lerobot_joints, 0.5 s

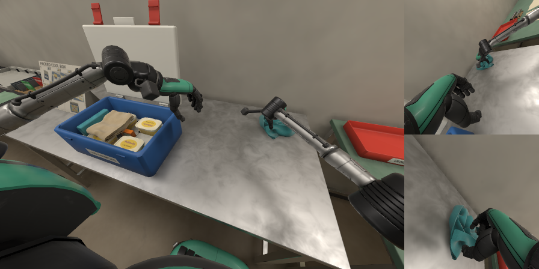R joints 67 12 -64 60 9 -67 46, 706 -102 903, 21 -31 -93, 98 0 22, 26, tips 15 17 124, 15 73 125, 6 43 75, -10 40 66, -22 39 59. L joints 42 79 -24 132 80 -58 15, 439 196 1078, 17 -11 -98, -80 56 -20, 44, tips 15 -17 124, 21 -76 125, 4 -76 125, -12 -77 122, -28 -79 109. Torso joints 276. Base. Head 20 40. Camera 119 29 1334, 66 26 -70, 34 -94 -3
{"right_j1.pos": 67.3, "right_j2.pos": 12.1, "right_j3.pos": -64.2, "right_j4.pos": 60.4, "right_j5.pos": 9.3, "right_j6.pos": -67.4, "right_j7.pos": 46.4, "right_grip.pos": 27, "right_thumb_x.pos": 15.1, "right_thumb_y.pos": 17.3, "right_thumb_z.pos": 124.4, "right_index_x.pos": 15.5, "right_index_y.pos": 73.0, "right_index_z.pos": 125.1, "right_middle_x.pos": 6.3, "right_middle_y.pos": 43.3, "right_middle_z.pos": 74.5, "right_ring_x.pos": -9.7, "right_ring_y.pos": 40.3, "right_ring_z.pos": 66.3, "right_little_x.pos": -21.6, "right_little_y.pos": 39.5, "right_little_z.pos": 59.5, "left_j1.pos": 41.8, "left_j2.pos": 78.7, "left_j3.pos": -24.0, "left_j4.pos": 132.3, "left_j5.pos": 80.1, "left_j6.pos": -58.4, "left_j7.pos": 15.1, "left_grip.pos": 46, "left_thumb_x.pos": 15.4, "left_thumb_y.pos": -17.3, "left_thumb_z.pos": 124.1, "left_index_x.pos": 20.9, "left_index_y.pos": -76.0, "left_index_z.pos": 125.1, "left_middle_x.pos": 3.9, "left_middle_y.pos": -76.1, "left_middle_z.pos": 125.0, "left_ring_x.pos": -12.4, "left_ring_y.pos": -76.7, "left_ring_z.pos": 121.8, "left_little_x.pos": -27.8, "left_little_y.pos": -78.9, "left_little_z.pos": 109.2, "t1.pos": 276.4, "forward.pos": 0.0, "left.pos": 0.0, "turn_left.pos": 0.0, "pan.pos": 20.1, "tilt.pos": 39.9}

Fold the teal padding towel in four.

{"right_j1.pos": 67.7, "right_j2.pos": 10.5, "right_j3.pos": -64.3, "right_j4.pos": 57.6, "right_j5.pos": 9.3, "right_j6.pos": -66.4, "right_j7.pos": 46.1, "right_grip.pos": 17, "right_thumb_x.pos": 15.0, "right_thumb_y.pos": 25.3, "right_thumb_z.pos": 123.9, "right_index_x.pos": 15.4, "right_index_y.pos": 66.9, "right_index_z.pos": 124.7, "right_middle_x.pos": 6.3, "right_middle_y.pos": 43.2, "right_middle_z.pos": 74.3, "right_ring_x.pos": -10.7, "right_ring_y.pos": 40.3, "right_ring_z.pos": 66.3, "right_little_x.pos": -21.1, "right_little_y.pos": 39.3, "right_little_z.pos": 59.8, "left_j1.pos": 41.8, "left_j2.pos": 78.7, "left_j3.pos": -24.0, "left_j4.pos": 132.3, "left_j5.pos": 80.2, "left_j6.pos": -58.4, "left_j7.pos": 15.1, "left_grip.pos": 46, "left_thumb_x.pos": 15.4, "left_thumb_y.pos": -17.0, "left_thumb_z.pos": 124.1, "left_index_x.pos": 20.8, "left_index_y.pos": -76.1, "left_index_z.pos": 125.1, "left_middle_x.pos": 4.0, "left_middle_y.pos": -76.1, "left_middle_z.pos": 125.0, "left_ring_x.pos": -12.4, "left_ring_y.pos": -76.7, "left_ring_z.pos": 121.7, "left_little_x.pos": -27.8, "left_little_y.pos": -79.1, "left_little_z.pos": 109.2, "t1.pos": 276.4, "forward.pos": 0.0, "left.pos": -0.2, "turn_left.pos": 0.0, "pan.pos": 20.1, "tilt.pos": 39.9}
